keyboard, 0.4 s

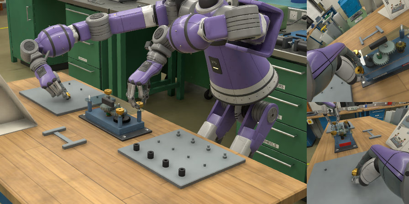R -319 632 1793, 61 79 8, 14 0 -99, 10, tips 15 29 125, 16 64 125, 6 44 67, -10 40 59. L -39 566 1537, 0 100 0, 72 0 70, 19, tips 15 -30 124, 24 -63 125, 6 -63 126, -10 -43 56. Base. Camera 662, 0 34 94, 100 -1 0

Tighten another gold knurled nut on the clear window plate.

R> d1 r9 j2 x10 index 0 -1 0 middle 0 1 -3 ring 0 1 -1 L> x15
